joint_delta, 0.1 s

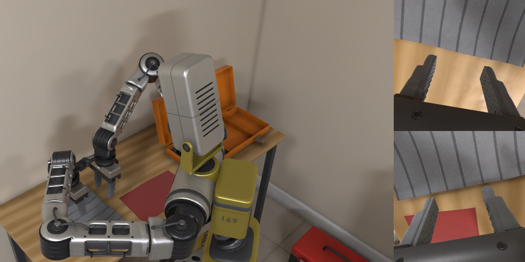R joints 128 20 -127 115 115 -54 18, 373 -56 112, 5 7 -100, 86 -51 1, 56. L joints 96 23 -93 94 99 -86 -50, 433 40 111, -5 -7 -100, -86 52 1, 56. Torso joints 324. Base. Camera -92 935 1208, 13 -78 -61, -98 -20 6

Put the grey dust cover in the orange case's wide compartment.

R490499495498492506498500 L497500491505494512506500 B500500500
